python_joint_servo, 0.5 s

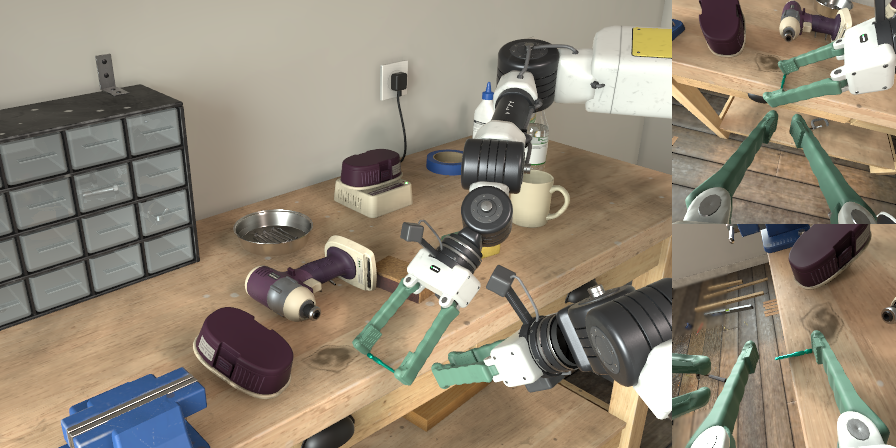R joints 124 13 -105 93 -31 -28 -61, 699 96 22, 56 52 -64, 66 -75 -4, 79. L joints 75 44 -38 127 -64 -36 -85, 609 152 48, 61 -50 -61, -63 -77 0, 19. Torso joints 358. Camera 670 934 623, 10 -90 -43, -99 -11 -1
right.servo_j([2.159, 0.219, -1.841, 1.626, -0.546, -0.490, -1.066])
right.gripper.move(0.079)
left.servo_j([1.305, 0.775, -0.658, 2.208, -1.125, -0.628, -1.489])
left.gripper.move(0.019)
torso.move(0.358)

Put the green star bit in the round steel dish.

right.servo_j([2.190, 0.248, -1.762, 1.655, -0.662, -0.507, -0.892])
right.gripper.move(0.070)
left.servo_j([1.305, 0.775, -0.658, 2.207, -1.125, -0.628, -1.490])
